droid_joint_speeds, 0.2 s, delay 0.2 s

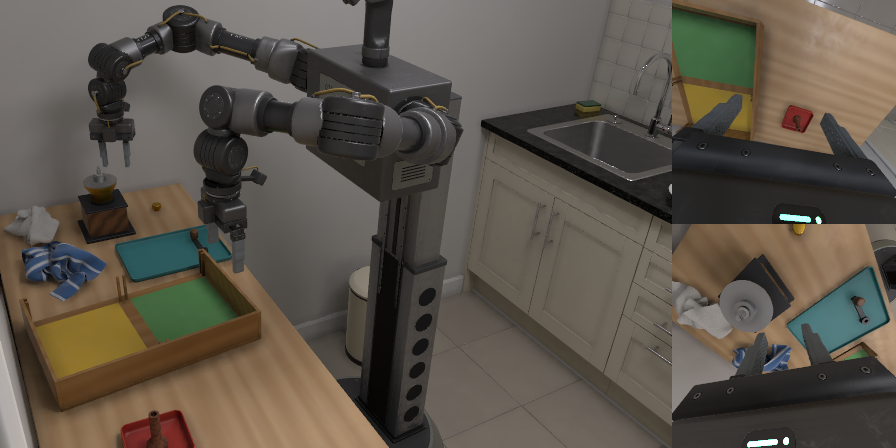R joints 110 49 -123 79 -74 16 56, 559 -482 231, 0 0 -100, -89 46 0, 48. L joints 113 29 -105 98 -84 20 157, 539 233 326, 0 0 -100, 0 100 0, 110. Torso joints 886. Base. Camera 957 1264 1010, -48 -73 -49, -85 52 5

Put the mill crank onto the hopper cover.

[-0.01, 0.02, 0.20, 0.91, -0.04, -0.21, 0.55, 0.56, 0.00, -0.01, 0.00, -0.01, 0.00, 0.00, 0.00, 0.00, 0.000, 0.000, 0.000, 0.00]
